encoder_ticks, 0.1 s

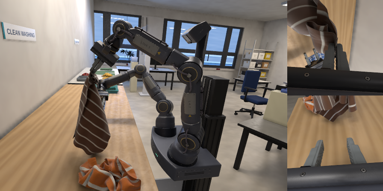R joints 33 35 29 81 32 75 73, 526 -161 953, 4 92 -39, 100 -5 1, 44. L joints -38 18 -10 55 -11 77 -82, 528 80 1213, 55 -30 -78, 79 -14 60, 3. Torso joints 377. Base. Camera 455 839 1318, -21 -94 -28, -98 19 7
2419,2446,2374,2966,2413,2896,2882,44,1620,2253,1931,2673,1919,2929,1119,3,377,0,0,2048

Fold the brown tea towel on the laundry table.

2439,2425,2380,3008,2435,2875,2863,44,1654,2230,1954,2693,1970,2918,1032,0,377,0,0,2048
